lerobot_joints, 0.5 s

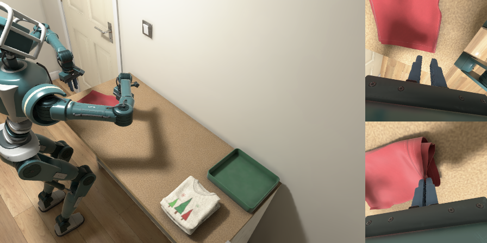R joints 83 47 -89 102 -88 81 44, 454 -167 68, -3 17 -98, 20 -96 -17, 3. L joints 97 33 -92 132 -87 88 19, 301 84 122, 4 0 -100, -98 -18 -4, 19. Torso joints 336. Base. Camera -229 -1213 1097, 56 48 -67, 70 -71 9
{"right_j1.pos": 83.5, "right_j2.pos": 46.5, "right_j3.pos": -88.5, "right_j4.pos": 102.4, "right_j5.pos": -88.0, "right_j6.pos": 80.6, "right_j7.pos": 43.5, "right_grip.pos": 3, "left_j1.pos": 96.9, "left_j2.pos": 33.3, "left_j3.pos": -92.3, "left_j4.pos": 132.0, "left_j5.pos": -86.8, "left_j6.pos": 87.7, "left_j7.pos": 19.1, "left_grip.pos": 17, "t1.pos": 336.3, "forward.pos": 0.0, "left.pos": 0.0, "turn_left.pos": 0.0}

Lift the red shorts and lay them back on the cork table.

{"right_j1.pos": 77.8, "right_j2.pos": 49.7, "right_j3.pos": -88.0, "right_j4.pos": 99.2, "right_j5.pos": -86.5, "right_j6.pos": 74.4, "right_j7.pos": 35.7, "right_grip.pos": 0, "left_j1.pos": 96.8, "left_j2.pos": 33.4, "left_j3.pos": -92.3, "left_j4.pos": 132.0, "left_j5.pos": -86.8, "left_j6.pos": 87.7, "left_j7.pos": 19.0, "left_grip.pos": 17, "t1.pos": 336.4, "forward.pos": 0.0, "left.pos": 0.0, "turn_left.pos": 0.0}
